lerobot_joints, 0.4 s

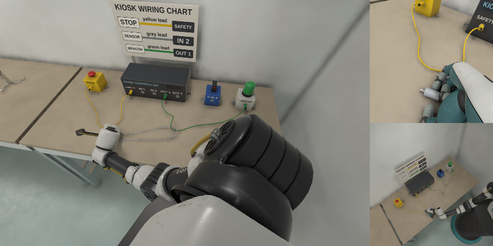R joints 23 -5 54 -35 -41 83, 605 -223 -3, 35 24 -91, 57 -82 0, 15, tips 17 26 107, 17 68 108, 6 44 74, -10 40 66, -22 39 60. Torso joints 433. Base. Head -57 53. Camera 33 -64 727, 33 -50 -80, -84 -55 0
{"j1.pos": 23.3, "j2.pos": -4.7, "j3.pos": 54.0, "j4.pos": -34.8, "j5.pos": -41.4, "j6.pos": 82.8, "grip.pos": 16, "thumb_x.pos": 17.2, "thumb_y.pos": 25.8, "thumb_z.pos": 106.7, "index_x.pos": 17.4, "index_y.pos": 67.9, "index_z.pos": 107.9, "middle_x.pos": 6.0, "middle_y.pos": 43.7, "middle_z.pos": 73.9, "ring_x.pos": -9.7, "ring_y.pos": 40.0, "ring_z.pos": 66.5, "little_x.pos": -21.6, "little_y.pos": 38.7, "little_z.pos": 59.6, "t1.pos": 432.9, "forward.pos": 0.0, "left.pos": 0.0, "turn_left.pos": 0.0, "pan.pos": -56.6, "tilt.pos": 53.0}

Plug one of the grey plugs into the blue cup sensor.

{"j1.pos": 23.6, "j2.pos": -4.5, "j3.pos": 53.5, "j4.pos": -34.6, "j5.pos": -41.2, "j6.pos": 82.8, "grip.pos": 16, "thumb_x.pos": 17.1, "thumb_y.pos": 26.3, "thumb_z.pos": 106.1, "index_x.pos": 17.3, "index_y.pos": 68.0, "index_z.pos": 107.3, "middle_x.pos": 6.0, "middle_y.pos": 43.7, "middle_z.pos": 74.2, "ring_x.pos": -10.6, "ring_y.pos": 40.0, "ring_z.pos": 66.0, "little_x.pos": -21.4, "little_y.pos": 38.6, "little_z.pos": 59.6, "t1.pos": 432.9, "forward.pos": 0.0, "left.pos": 0.0, "turn_left.pos": 0.0, "pan.pos": -56.6, "tilt.pos": 53.0}
